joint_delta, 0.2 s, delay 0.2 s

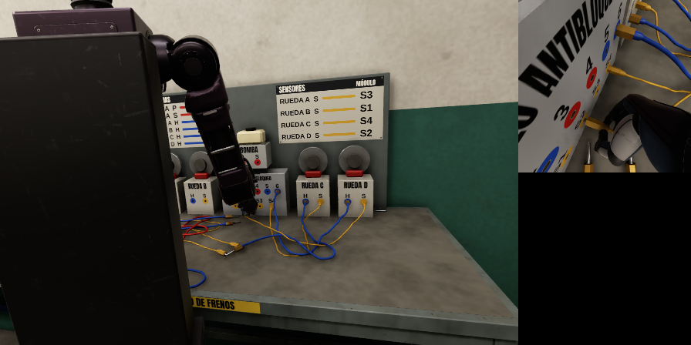R joints 16 12 -1 77 2 -76 127, 522 -254 29, 59 35 -73, -32 -73 -60, 0, tips 15 31 89, 16 46 91, 6 38 53, -8 36 47, -18 35 43. Torso joints 884. Base. Camera -543 -204 423, 97 -11 -22, -13 -99 -7

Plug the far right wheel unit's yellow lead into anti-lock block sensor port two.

R510498499486498504500501t504521485i505480485m500500500r500500500l500500500 B500500500
